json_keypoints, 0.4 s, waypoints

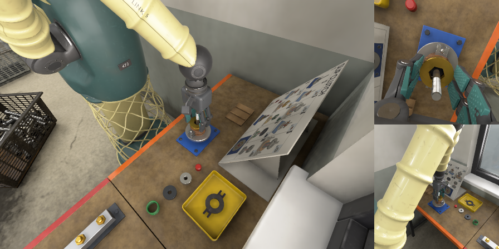R 601 21 108, 0 0 -100, -100 -3 0, 56. Base. Camera 874 -261 588, -47 40 -79, 71 70 -7
{"arm": {"points": [601.0, 20.9, 227.6, 638.5, 22.4, 107.5, 562.9, 20.0, 107.6]}, "base": [0.0, 0.0, 0.000]}

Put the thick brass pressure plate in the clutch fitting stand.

{"arm": {"points": [601.5, 20.8, 224.1, 635.4, 22.0, 104.0, 567.2, 19.9, 104.1]}}
